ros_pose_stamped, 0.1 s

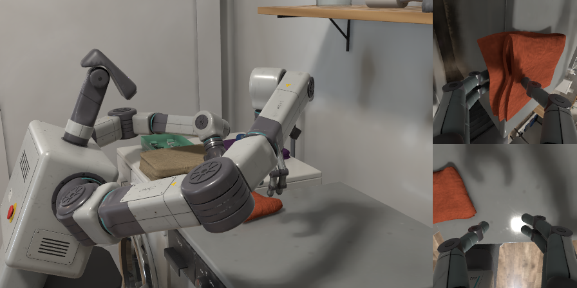R 560 -269 142, 0 0 -100, 0 -100 0, 55, tips 0 -36 145, 12 36 146, -12 36 147. L 588 16 8, 1 -64 -77, 0 -77 64, 49, tips 0 36 146, 12 -29 147, -12 -29 147. Camera -7 -1327 578, 37 89 -27, 92 -39 -2
right_pose: {position: {x: 0.5603, y: -0.2688, z: 0.1416}, orientation: {x: 1.000, y: 0.000, z: -0.002, w: 0.001}}
right_gripper: {position: 0.0551}
right_thumb: {thumb_x: 0.0000, thumb_y: -0.0364, thumb_z: 0.1455}
right_index: {index_x: 0.0115, index_y: 0.0359, index_z: 0.1462}
right_middle: {middle_x: -0.0115, middle_y: 0.0358, middle_z: 0.1471}
left_pose: {position: {x: 0.5882, y: 0.0160, z: 0.0084}, orientation: {x: 0.941, y: 0.003, z: 0.002, w: 0.339}}
left_gripper: {position: 0.0486}
left_thumb: {thumb_x: 0.0000, thumb_y: 0.0364, thumb_z: 0.1458}
left_index: {index_x: 0.0115, index_y: -0.0295, index_z: 0.1468}
left_middle: {middle_x: -0.0115, middle_y: -0.0292, middle_z: 0.1468}

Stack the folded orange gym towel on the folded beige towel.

right_pose: {position: {x: 0.5604, y: -0.2688, z: 0.1415}, orientation: {x: 1.000, y: 0.000, z: -0.002, w: 0.002}}
right_gripper: {position: 0.0548}
right_thumb: {thumb_x: 0.0000, thumb_y: -0.0361, thumb_z: 0.1454}
right_middle: {middle_x: -0.0115, middle_y: 0.0358, middle_z: 0.1474}
left_pose: {position: {x: 0.5885, y: 0.0163, z: 0.0101}, orientation: {x: 0.939, y: 0.003, z: 0.002, w: 0.343}}
left_gripper: {position: 0.0396}
left_thumb: {thumb_x: 0.0000, thumb_y: 0.0314, thumb_z: 0.1458}
left_index: {index_x: 0.0115, index_y: -0.0245, index_z: 0.1468}
left_middle: {middle_x: -0.0115, middle_y: -0.0242, middle_z: 0.1468}
